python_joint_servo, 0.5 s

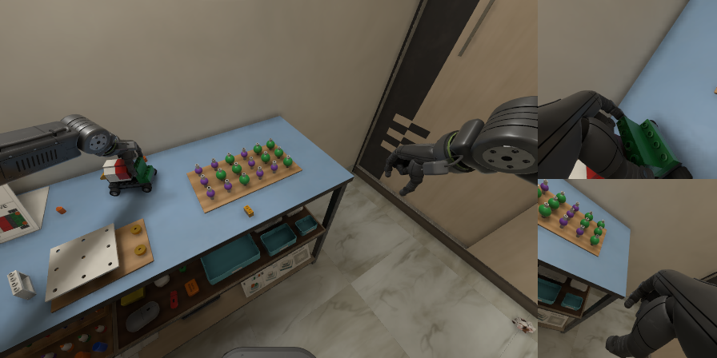R joints 89 81 -72 133 76 -75 44, 433 -270 204, 0 -1 -100, 99 17 -1, 26, tips 13 13 105, 13 66 105, 5 37 62, -8 33 56, -18 33 50. L joints 102 60 -117 79 77 -44 38, 621 416 83, -2 1 -100, -99 -16 1, 43, tips 13 -1 104, 13 -76 105, 5 -38 53, -9 -36 47, -18 -35 43. Torso joints 630. Base. Head 0 46. Camera 134 0 521, 70 0 -72, 0 -100 0
right.servo_j([1.547, 1.414, -1.264, 2.326, 1.321, -1.311, 0.769])
right.gripper.move(0.026)
right.move_thumb(0.013, 0.013, 0.105)
right.move_index(0.013, 0.066, 0.105)
right.move_middle(0.005, 0.037, 0.062)
right.move_ring(-0.008, 0.033, 0.056)
right.move_little(-0.018, 0.033, 0.050)
left.servo_j([1.782, 1.048, -2.046, 1.379, 1.342, -0.764, 0.656])
left.gripper.move(0.043)
left.move_thumb(0.013, -0.001, 0.104)
left.move_index(0.013, -0.076, 0.105)
left.move_middle(0.005, -0.038, 0.053)
left.move_ring(-0.009, -0.036, 0.047)
left.move_little(-0.018, -0.035, 0.043)
torso.move(0.630)
base.move(0.000, 0.000, 0.000)
head.move(-0.001, 0.799)

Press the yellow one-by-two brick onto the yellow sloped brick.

right.servo_j([1.547, 1.417, -1.263, 2.329, 1.321, -1.310, 0.770])
right.move_index(0.013, 0.065, 0.105)
right.move_ring(-0.008, 0.033, 0.055)
left.servo_j([1.852, 1.065, -2.026, 1.454, 1.320, -0.864, 0.707])
left.gripper.move(0.053)
left.move_thumb(0.013, 0.006, 0.104)
left.move_index(0.013, -0.084, 0.105)
left.move_middle(0.005, -0.037, 0.058)
left.move_ring(-0.009, -0.035, 0.050)
left.move_little(-0.017, -0.032, 0.046)
